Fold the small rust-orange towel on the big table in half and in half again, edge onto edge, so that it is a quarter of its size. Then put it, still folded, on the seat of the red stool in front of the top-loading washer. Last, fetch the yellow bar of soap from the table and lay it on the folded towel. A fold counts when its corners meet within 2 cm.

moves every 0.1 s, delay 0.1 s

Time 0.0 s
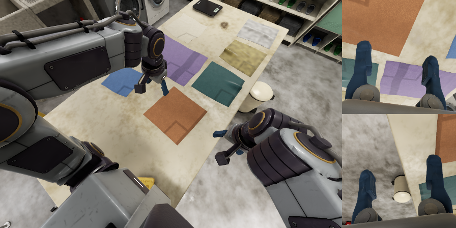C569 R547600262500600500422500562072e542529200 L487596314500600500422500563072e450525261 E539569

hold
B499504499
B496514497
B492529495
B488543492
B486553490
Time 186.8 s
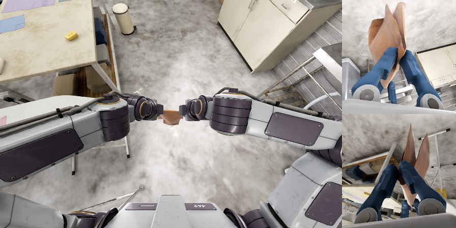C569 R514611295477592533500534406002e576553259 L488610295524591533501466594003e433532240 E500569

B538529544
B545534552
B549538559
B553541563
B554542565
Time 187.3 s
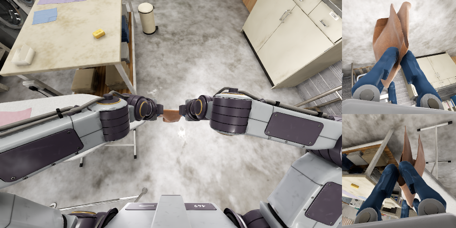C569 R514611295477591533500534406002e574553261 L488610295524591533501466594003e431532240 E500569

B554542564
B551540561
B548537557
B542533551
B535527542
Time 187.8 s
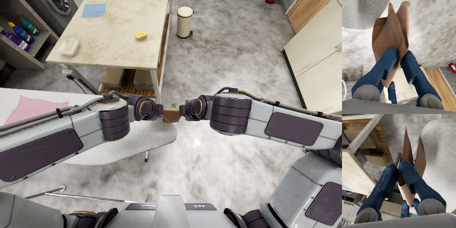C569 R514611295477592533500534406002e575553260 L487610295524591533501466594003e432532240 E500569

B527520532
B518513521
B508506509
hold
hold
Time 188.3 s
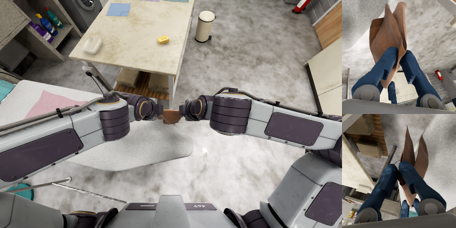C569 R513611295477591533500534406002e578553256 L487609295523591533501466594003e435532239 E500569

hold
hold
hold
hold
hold
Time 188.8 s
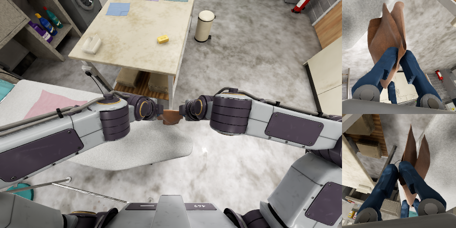C569 R514611295477591533500534406001e578553256 L487610295523591533501466594003e435532239 E500569

hold
hold
hold
hold
hold
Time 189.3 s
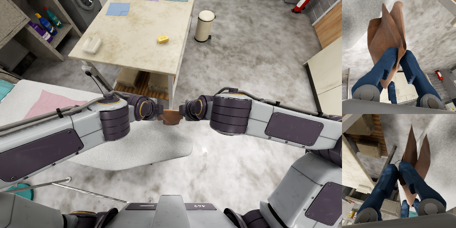C569 R514611295477591533500534406001e578553256 L487610295523591533501466594003e435532239 E500569

hold
hold
hold
hold
hold
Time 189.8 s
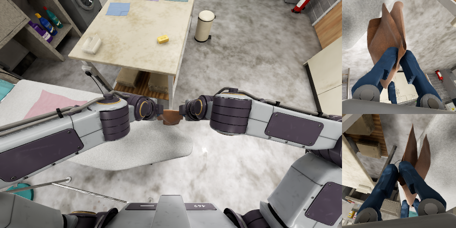C569 R514611295477591533500534406001e578553256 L487610295523591533501466594003e435532239 E500569

hold
hold
hold
hold
hold
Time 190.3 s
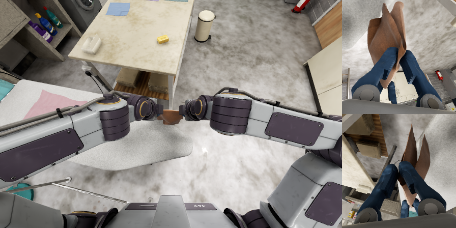C569 R514611295477591533500534406001e578553256 L487610295523591533501466594003e435532239 E500569

hold
hold
hold
hold
hold
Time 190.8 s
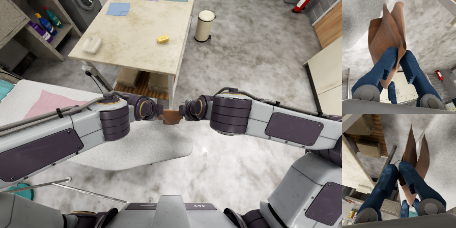C569 R514611295477591533500534406001e578553256 L487610295523591533501466594003e435532239 E500569

hold
hold
hold
hold
hold
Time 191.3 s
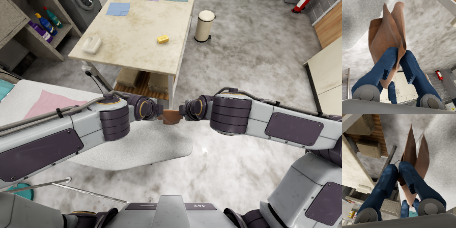C569 R514611295477591533500534406001e578553256 L487610295523591533501466594003e435532239 E500569

hold
hold
hold
hold
hold
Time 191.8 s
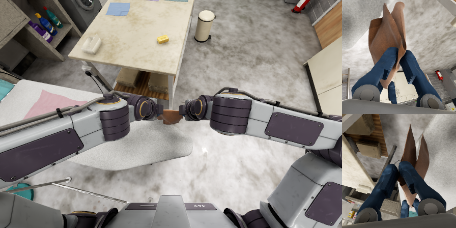C569 R514611295477591533500534406001e578553256 L487610295523591533501466594003e435532239 E500569

hold
hold
hold
hold
hold
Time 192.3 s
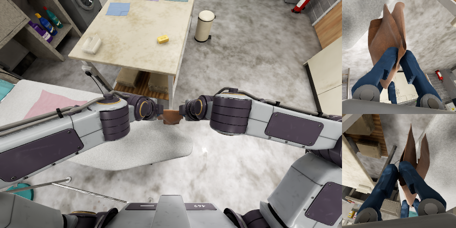C569 R514611295477591533500534406001e578553256 L487610295523591533501466594003e435532239 E500569

hold
hold
hold
R500498500 L500498500
R500492500e500492500 L500492500e500492500
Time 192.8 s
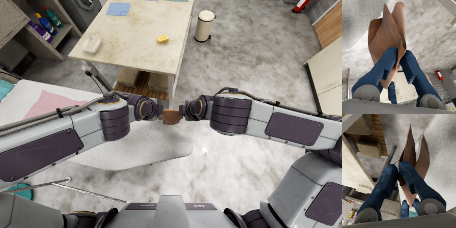C569 R514611295477591533500534406001e578553256 L487610295523591533501466594003e435532239 E500569

R500483500e500483500 L500483500e500483500
R500474500e500475500 L500474500e500475499
R500469500e500471499 L500468500e500472498
R500468500e500470498 L500468500e500471498
R500470500e500471499 L500470500e500472499
